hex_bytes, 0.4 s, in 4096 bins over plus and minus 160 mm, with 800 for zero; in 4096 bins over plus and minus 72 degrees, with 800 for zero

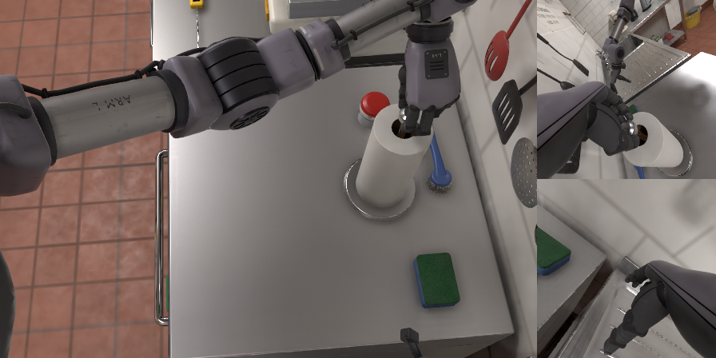R 299 999 93, 0 100 0, 100 0 8, 96, tips 15 -12 123, 26 105 124, 5 106 125, -16 106 122, -40 102 103. L 216 780 479, 1 100 0, -10 0 99, 25, tips 16 -22 125, 22 -62 125, 5 -63 125, -12 -43 57, -28 -40 51. Camera 1983, -1 90 43, 100 1 0

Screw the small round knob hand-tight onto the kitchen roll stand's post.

7FF8008008008008000008008008008008008008008008008008008008008008007FE7F88057FE7FD827BF38288738187FE7C280C8007C680B800800800800800800
